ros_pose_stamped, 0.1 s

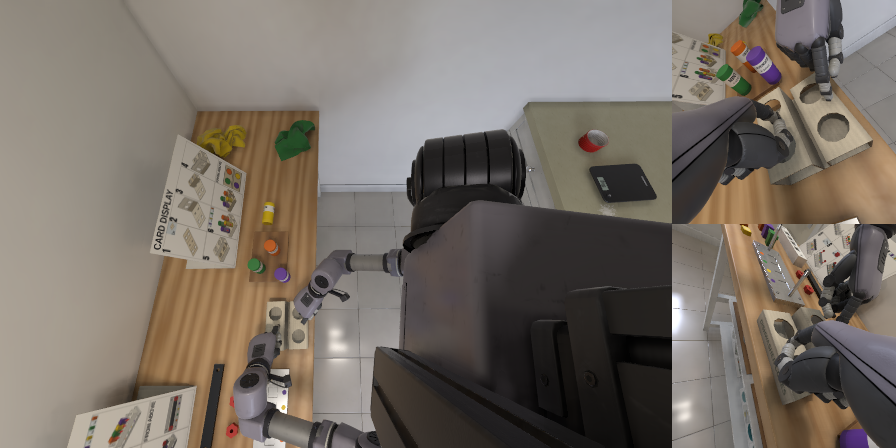R 253 -69 917, -2 -2 -100, 56 83 -3, 0, tips 33 78 94, 26 103 123, 5 40 64, -11 38 59, -27 36 54. L 351 71 946, -4 14 -99, -26 95 15, 0, tips 33 -78 95, 26 -109 122, 5 -40 64, -11 -37 59, -27 -36 54. Base. Camera 168 -54 1855, 5 -34 -94, -99 -14 0
right_pose: {position: {x: 0.2525, y: -0.0689, z: 0.9168}, orientation: {x: -0.295, y: -0.956, z: 0.013, w: 0.006}}
right_gripper: {position: 0.0000}
right_thumb: {thumb_x: 0.0329, thumb_y: 0.0777, thumb_z: 0.0940}
right_index: {index_x: 0.0258, index_y: 0.1035, index_z: 0.1231}
right_middle: {middle_x: 0.0050, middle_y: 0.0401, middle_z: 0.0638}
right_ring: {ring_x: -0.0113, ring_y: 0.0378, ring_z: 0.0588}
right_little: {little_x: -0.0269, little_y: 0.0363, little_z: 0.0538}
left_pose: {position: {x: 0.3509, y: 0.0706, z: 0.9458}, orientation: {x: 0.134, y: -0.988, z: -0.075, w: 0.010}}
left_gripper: {position: 0.0000}
left_thumb: {thumb_x: 0.0329, thumb_y: -0.0783, thumb_z: 0.0948}
left_index: {index_x: 0.0263, index_y: -0.1091, index_z: 0.1218}
left_middle: {middle_x: 0.0050, middle_y: -0.0404, middle_z: 0.0639}
left_ring: {ring_x: -0.0112, ring_y: -0.0370, ring_z: 0.0587}
left_little: {little_x: -0.0269, little_y: -0.0363, little_z: 0.0542}
base: {forward: 0.0000, left: 0.0000, turn_left: 0.000}

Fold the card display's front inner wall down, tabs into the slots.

right_pose: {position: {x: 0.2471, y: -0.0703, z: 0.9071}, orientation: {x: -0.293, y: -0.956, z: 0.026, w: 0.009}}
right_index: {index_x: 0.0266, index_y: 0.1088, index_z: 0.1218}
right_middle: {middle_x: 0.0050, middle_y: 0.0394, middle_z: 0.0647}
right_ring: {ring_x: -0.0113, ring_y: 0.0378, ring_z: 0.0590}
left_pose: {position: {x: 0.3429, y: 0.0746, z: 0.9338}, orientation: {x: 0.130, y: -0.986, z: -0.104, w: 0.015}}
left_index: {index_x: 0.0254, index_y: -0.1016, index_z: 0.1244}
left_middle: {middle_x: 0.0050, middle_y: -0.0406, middle_z: 0.0637}
left_ring: {ring_x: -0.0110, ring_y: -0.0371, ring_z: 0.0586}
left_little: {little_x: -0.0268, little_y: -0.0363, little_z: 0.0541}
base: {forward: -0.0001, left: 0.0000, turn_left: 0.000}
